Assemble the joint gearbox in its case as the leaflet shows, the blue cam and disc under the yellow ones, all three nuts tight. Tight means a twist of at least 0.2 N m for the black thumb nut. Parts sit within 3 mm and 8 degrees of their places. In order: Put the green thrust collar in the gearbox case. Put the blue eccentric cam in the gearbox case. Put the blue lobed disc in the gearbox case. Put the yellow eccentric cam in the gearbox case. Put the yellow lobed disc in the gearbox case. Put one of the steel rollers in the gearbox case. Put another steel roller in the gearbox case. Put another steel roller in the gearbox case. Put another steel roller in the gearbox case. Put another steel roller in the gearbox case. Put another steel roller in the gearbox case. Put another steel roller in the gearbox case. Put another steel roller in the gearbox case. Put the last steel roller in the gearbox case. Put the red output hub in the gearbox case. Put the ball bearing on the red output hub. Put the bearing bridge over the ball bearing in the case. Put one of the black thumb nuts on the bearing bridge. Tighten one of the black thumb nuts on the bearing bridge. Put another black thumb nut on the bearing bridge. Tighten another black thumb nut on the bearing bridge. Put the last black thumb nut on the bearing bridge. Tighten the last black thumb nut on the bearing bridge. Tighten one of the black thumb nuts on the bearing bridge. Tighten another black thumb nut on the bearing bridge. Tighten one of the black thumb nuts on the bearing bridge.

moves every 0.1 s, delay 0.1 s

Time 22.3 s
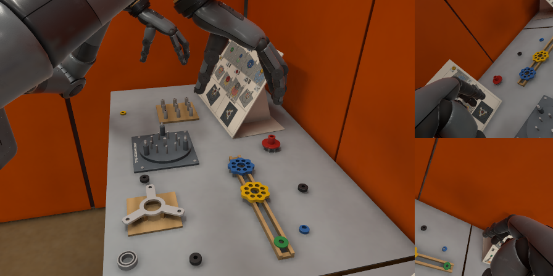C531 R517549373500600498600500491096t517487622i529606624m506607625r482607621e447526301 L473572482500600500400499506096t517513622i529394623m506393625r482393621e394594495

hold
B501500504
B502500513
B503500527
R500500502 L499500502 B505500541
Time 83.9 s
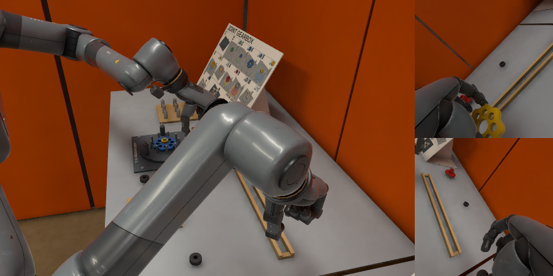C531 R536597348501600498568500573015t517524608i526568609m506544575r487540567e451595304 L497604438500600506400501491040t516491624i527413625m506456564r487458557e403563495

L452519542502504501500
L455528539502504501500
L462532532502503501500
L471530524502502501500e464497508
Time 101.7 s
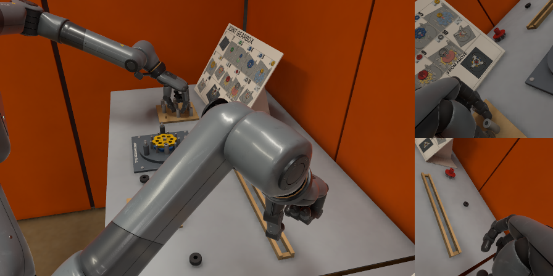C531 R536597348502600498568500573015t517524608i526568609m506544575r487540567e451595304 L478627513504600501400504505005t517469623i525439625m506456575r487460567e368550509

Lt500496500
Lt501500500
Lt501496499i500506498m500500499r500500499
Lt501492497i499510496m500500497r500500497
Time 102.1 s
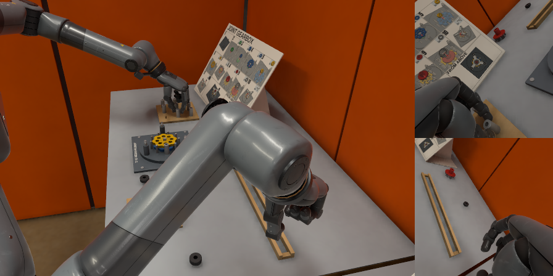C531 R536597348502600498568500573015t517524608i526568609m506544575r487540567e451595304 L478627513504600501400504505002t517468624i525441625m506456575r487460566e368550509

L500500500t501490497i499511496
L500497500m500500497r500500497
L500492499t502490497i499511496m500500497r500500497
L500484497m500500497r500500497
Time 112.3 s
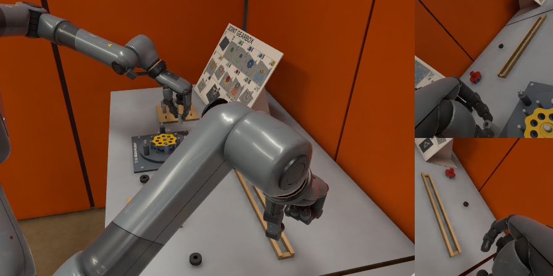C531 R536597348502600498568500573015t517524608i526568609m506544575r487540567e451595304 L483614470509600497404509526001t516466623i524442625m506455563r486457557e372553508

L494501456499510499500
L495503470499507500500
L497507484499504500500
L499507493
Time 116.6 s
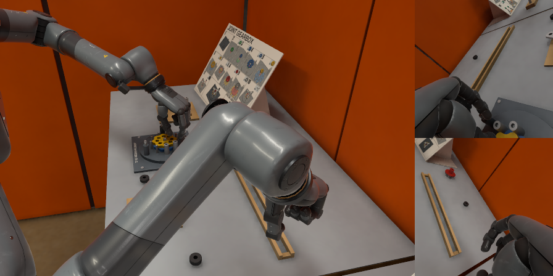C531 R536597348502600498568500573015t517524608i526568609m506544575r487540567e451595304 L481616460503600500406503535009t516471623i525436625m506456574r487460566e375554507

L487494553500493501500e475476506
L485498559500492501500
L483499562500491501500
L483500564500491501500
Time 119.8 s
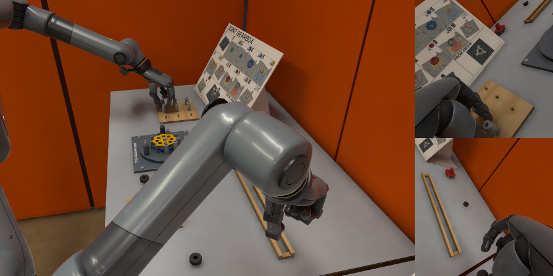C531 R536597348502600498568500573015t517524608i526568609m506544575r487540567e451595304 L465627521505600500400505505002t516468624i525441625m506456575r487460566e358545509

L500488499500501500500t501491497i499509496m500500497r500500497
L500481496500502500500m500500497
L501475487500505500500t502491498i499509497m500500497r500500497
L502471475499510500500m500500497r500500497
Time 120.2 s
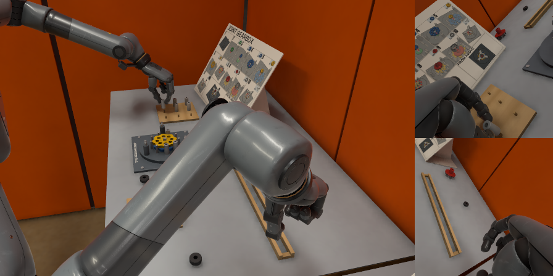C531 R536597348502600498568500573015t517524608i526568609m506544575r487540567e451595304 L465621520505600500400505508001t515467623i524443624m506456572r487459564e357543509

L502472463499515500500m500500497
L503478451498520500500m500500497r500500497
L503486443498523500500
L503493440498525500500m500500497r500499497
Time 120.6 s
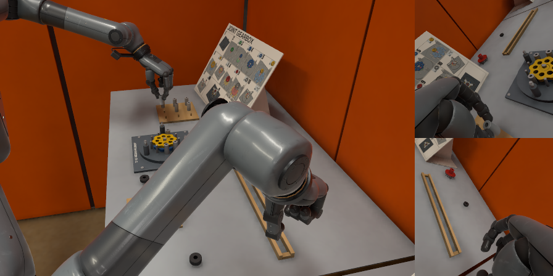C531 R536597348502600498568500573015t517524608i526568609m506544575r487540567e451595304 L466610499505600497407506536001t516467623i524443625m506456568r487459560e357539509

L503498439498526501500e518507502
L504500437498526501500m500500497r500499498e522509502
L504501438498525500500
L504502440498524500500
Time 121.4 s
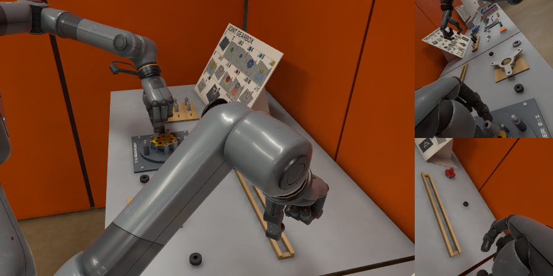C531 R536597348502600498568500573015t517524608i526568609m506544575r487540567e452596304 L468614454500600491447508584001t516467623i524443625m506456564r487458557e376551508

L500509494
hold
L500500500
hold
hold
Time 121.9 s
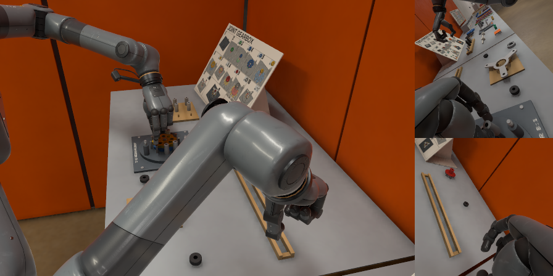C531 R536597348502600498568500573015t517524608i526568609m506544575r487540567e452596304 L468617452500600490448508585001t516467623i524443625m506456564r487458557e377552508

L500500499501501500500
L501501499502501500500
L501502498502500501500
L501503499
L500504500
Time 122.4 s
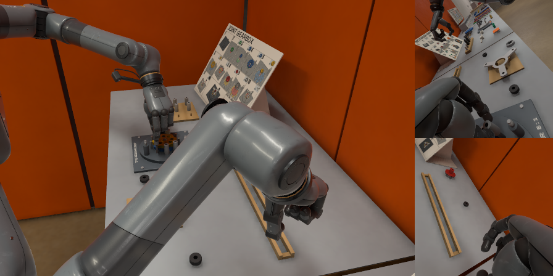C531 R536597348502600498568500573015t517524608i526568609m506544575r487540567e452596304 L469617452500600493449506586001t516467623i524443625m506456564r487458557e378552507

L499505499
L499505499e500499500
L500505500e501498500
L500505500
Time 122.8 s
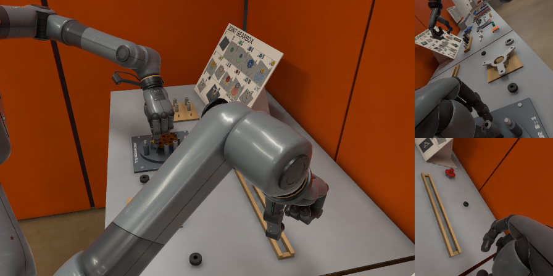C531 R536597348502600498568500573015t517524608i526568609m506544575r487540567e451595304 L469619452499600493449506586001t516467623i524443625m506456564r487458557e379553507

L500506499
L500506500
L499505500
L499504499502500499500
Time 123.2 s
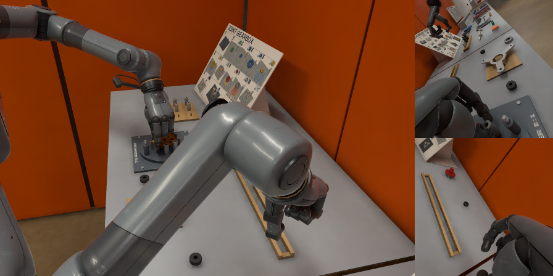C531 R536597348502600498568500573015t517524608i526568609m506544575r487540567e451595304 L469622452499600493449506586001t516467623i524443625m506456564r487458557e379554507

L499502498505500497500
L499500498505500497500
Lt504491498m500499499r500499499
hold
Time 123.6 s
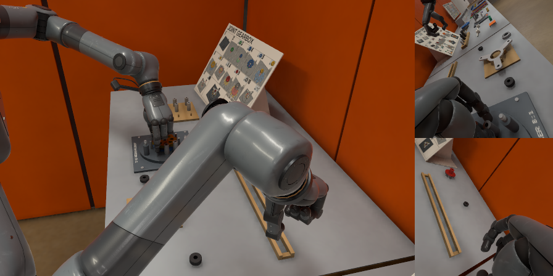C531 R536597348502600498568500573015t517524608i526568609m506544575r487540567e451595304 L468623451502600498449503586001t516467623i524443624m506456564r487458557e379553507

hold
Lt501495499i499505499
Lt499500500i500501500m500501501r500501501
Lt499501500i500499500
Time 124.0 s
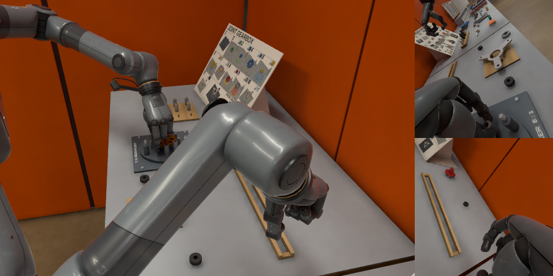C531 R536597348502600498568500573015t517524608i526568609m506544575r487540567e451595304 L468623451502600498449503586002t516467623i524442625m506455563r486457556e379553507

Lt500502500i500498500
Li500498500
Lt500502500i500497500
Lt500502500
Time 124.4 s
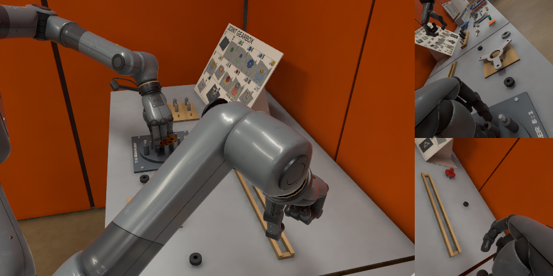C531 R536597348502600498568500573015t517524608i526568609m506544575r487540567e451595304 L468623451502600498449503586005t516470624i525440625m506456564r487458557e379553507

hold
Lt501501500i500498500m500500504r500501503
Li500498500m500500506r500501505
Li500498500m500500506r500501505
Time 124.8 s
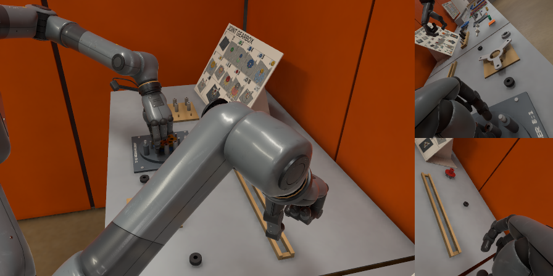C531 R536597348502600498568500573015t517524608i526568609m506544575r487540567e451595304 L468623451502600498449503586008t516471624i525438625m506456566r487459559e379553507

Lm500500506r500501506
L500498500m500500505
L500494500r500500503
L501487504500499500500r500500502
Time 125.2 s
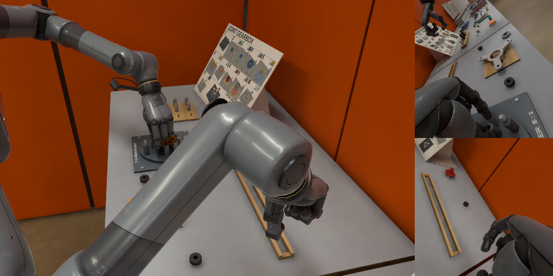C531 R536597348502600498568500573015t517524608i526568609m506544575r487540567e451595304 L468622451502600498449503586008t516471624i525436625m506456574r487460565e379553507

L501481511500496500500
L502481522500491500500
L504485534500487500500
L505491546500482501500
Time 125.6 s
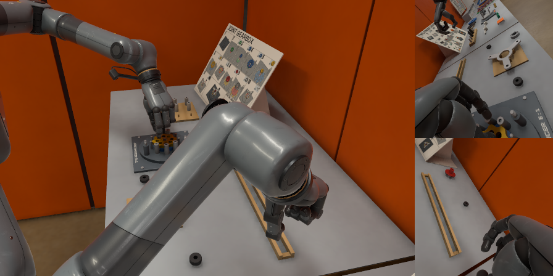C531 R536597348502600498568500573015t517524608i526568609m506544575r487540567e451595304 L470614460503600499439503579009t516471624i525436625m506456574r487460567e374548509

L506496555500479501500
L506500560500477501500e484488502
L507500561501477501500
L507500560501477501500
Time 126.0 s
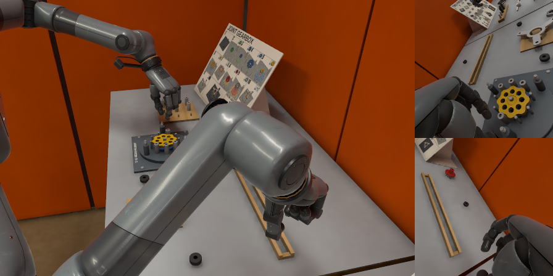C531 R536597348502600498568500573015t517524608i526568609m506544575r487540567e451596304 L472613485501600499416501554009t516471624i525436625m506456574r487460567e368544509

L506501560501477501500
L505502560501477500500
L505503558501478500500
L505508550501481500500
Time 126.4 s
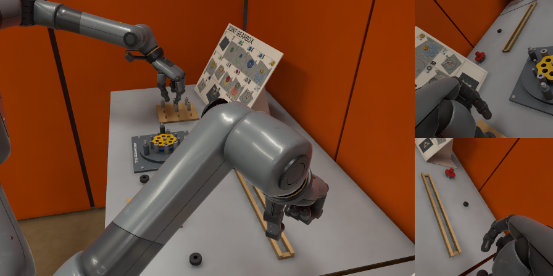C531 R536597348502600498568500573015t517524608i526568609m506544575r487540567e451596304 L475614511500600500403500523009t516471624i525436625m506456574r487460567e366544509

L505514539501485500500
L503517526501490501500
L502515513501495500500
L501509505501498500500
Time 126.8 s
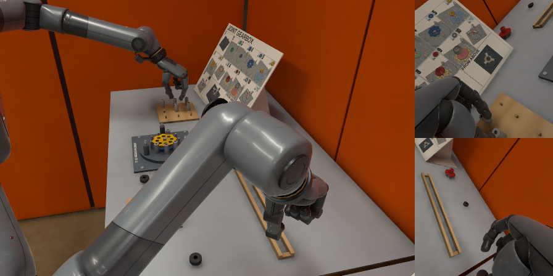C531 R536597348502600498568500573015t517524608i526568609m506544575r487540567e451596304 L476620524499600500400499507009t516471624i525436625m506456574r487460567e369547509

hold
hold
L500500499
hold
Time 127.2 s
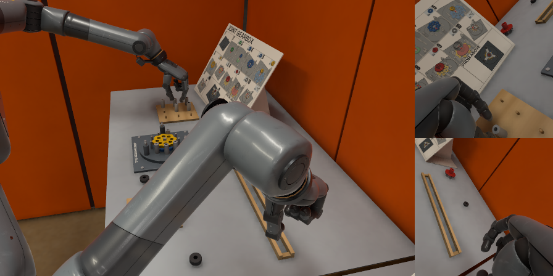C531 R536597348502600498568500573015t517524608i526568609m506544575r487540567e451596304 L477621524499600501400499506009t516471624i525436625m506456574r487460567e370548509

L499501499499500498500t500503500i500497500
L498502499499499496500
L497505499500499496500e493498500
L498510499500499497500
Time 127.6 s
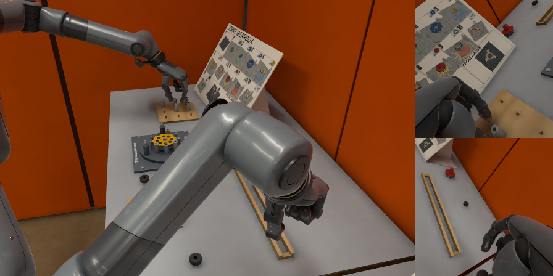C531 R536597348502600498568500573015t517524608i526568609m506544575r487540567e451596304 L476622524503600500400503505012t516474624i525434625m506456574r487460567e368548509

L499512499
L499512500
L500507500
hold
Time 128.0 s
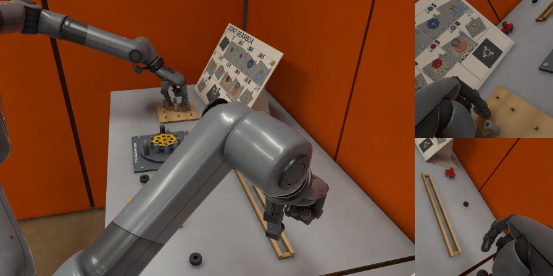C531 R536597348502600498568500573015t517524608i526568609m506544575r487540567e451595304 L476627524504600500400504505013t516474624i525433625m506456574r487460567e368549509

L499500500500500499500
hold
L500500500
Lt501494500i500505500
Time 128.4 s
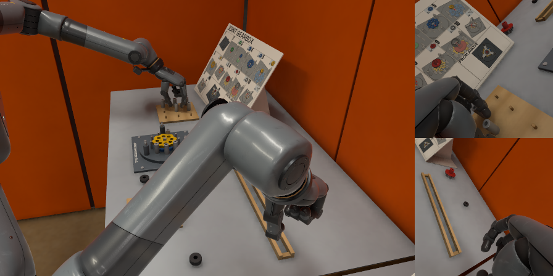C531 R536597348502600498568500573015t517524608i526568609m506544575r487540567e451595304 L476627524505600500400505505013t516474624i525433625m506456574r487460567e368550509

hold
Lt500494500i499506500
Lt500495500i500506500
Lt500496500i500506500
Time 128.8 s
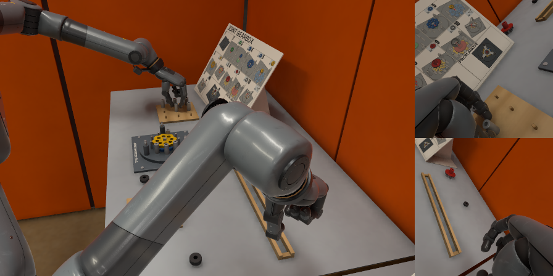C531 R536597348502600498568500573015t517524608i526568609m506544575r487540567e451595304 L476627523505600500400505505004t517468624i525439625m506456574r487460567e368550509

Li500503500
Lt501496499i500505498r500500499
Lt501492497i499508496m500500497r500500497
Lt501490496i499510495
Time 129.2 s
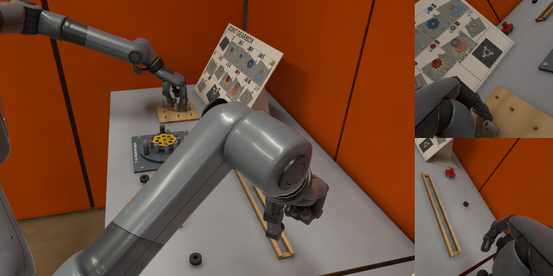C531 R536597348502600498568500573015t517524608i526568609m506544575r487540567e451595304 L476627523505600500400505505001t517467624i525442625m506456574r487460566e368550509

Li499509497m500500497r500500497
L500498500t502490497i499510497m500500497r500500497
L500494500m500500497r500500497
L500488499m500500497r500500497
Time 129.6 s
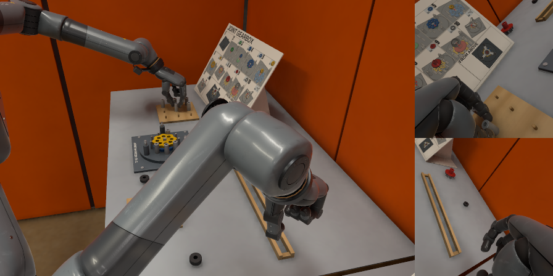C531 R536597348502600498568500573015t517524608i526568609m506544575r487540567e451595304 L476626523505600500400505505000t515466623i524442625m506456569r487460562e367549509

L500481496500499500500
L501477487500496500500m500500497r500499497
L501477476500492500500
L502483462501488500500
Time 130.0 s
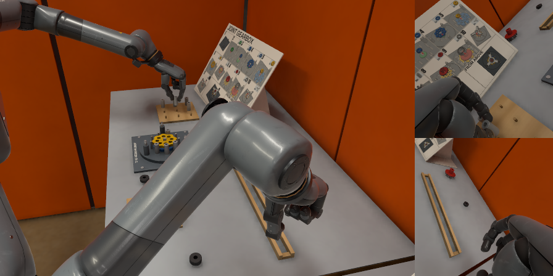C531 R536597348502600498568500573015t517524608i526568609m506544575r487540567e451595304 L476617518505600500400505498000t515466623i524442625m506456566r487459558e364545509

L502490449501484499500t503490497m500499498r500499499
L503495441501481498500
L505498438501479498500
L506499439501479498500m500500499r500499499
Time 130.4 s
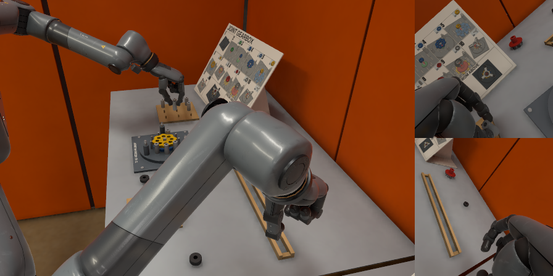C531 R536597348502600498568500573015t517524608i526568609m506544575r487540567e451595304 L477614494506600504404507472001t515466623i524442625m506455564r487458557e364553508

L505499441501480498500
L504500448501483499500e531529489
L503501458501486499500e530523489
L502504471501491499500
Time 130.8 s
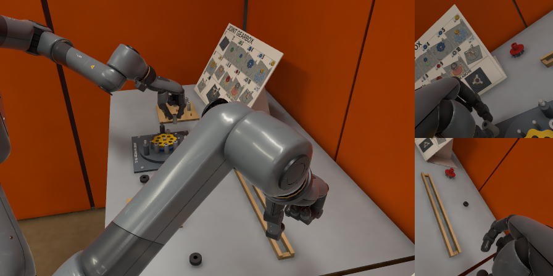C531 R536597347502600498568500573015t517524608i526568609m506544575r487540567e451595304 L480614472508599507415510448001t515466623i524442625m506455564r486457557e376566503

L501507485500495500500
L500507494t504490498
hold
hold
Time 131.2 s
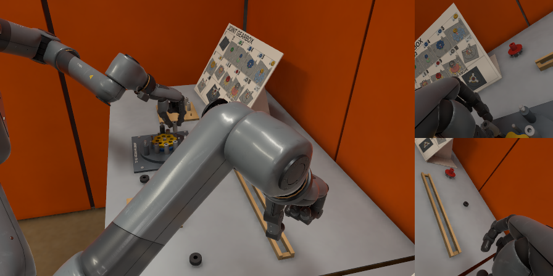C531 R536597348502600498568500573015t517524608i526568609m506544575r487540567e451596304 L480616468507599508418510444001t516466623i524442625m506455564r486457557e379570501

hold
hold
L501501500501500500500
L501502499502500501500
L501504499
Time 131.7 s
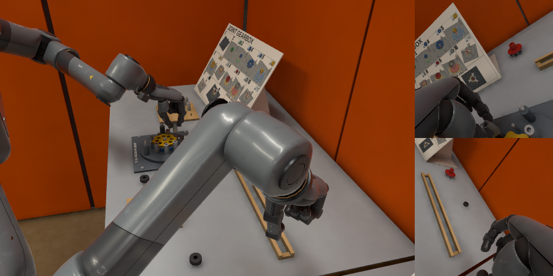C531 R536597348502600498568500573015t517524608i526568609m506544575r487540567e451596304 L480616468507599508418511444001t516466623i524442625m506455564r486457557e379570501

L500505499501500500500
L500505500
L500504501
L500505501
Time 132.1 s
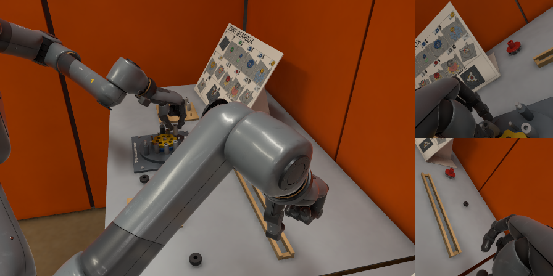C531 R536597348502600498568500573015t517524608i526568609m506544575r487540567e451596304 L480619468507599510418511444001t516466623i524442625m506455564r486457557e380571501

L500506501
L500506500
L500506500
L500506500
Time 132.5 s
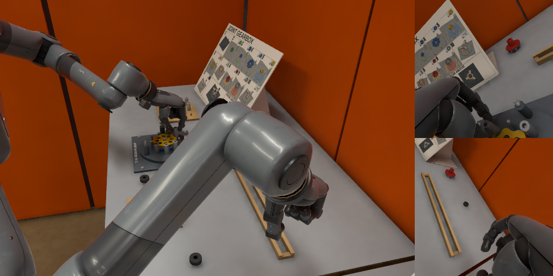C531 R536597348502600498568500573015t517524608i526568609m506544575r487540567e451596304 L480621468507599510418511444001t516466623i524442625m506455564r486457557e379572500

L500505500499500500500
L500504501497500501500
L501502502495500503500
hold
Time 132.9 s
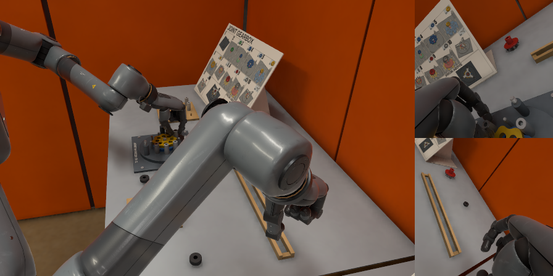C531 R536597348502600498568500573015t517524608i526568609m506544575r487540567e451596304 L480623468505600507418508444000t516465623i524442625m506455564r486457557e379572500

Lt501491497i499510496
hold
hold
hold
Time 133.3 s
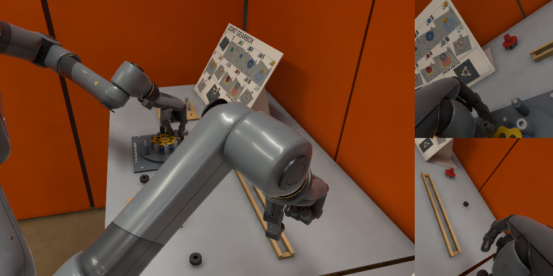C531 R536597348502600498568500573015t517524608i526568609m506544575r487540567e451596304 L480623468504600505417506444000t516466623i524443625m506455564r486457557e379572500

L499498500503500499500
L499496499509500497500
L500496498508500497500i499507498
Lt503491497
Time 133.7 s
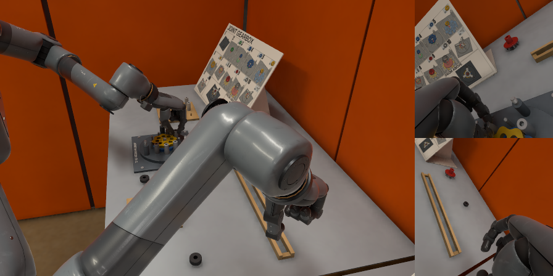C531 R536597348502600498568500573015t517524608i526568609m506544575r487540567e451596304 L480622468507599513418512445000t515464623i524445624m506455564r486457557e380573500

L500501501499500501500
L501503503496500503500i499509496
L501502503496500502500
L500501502498500501500
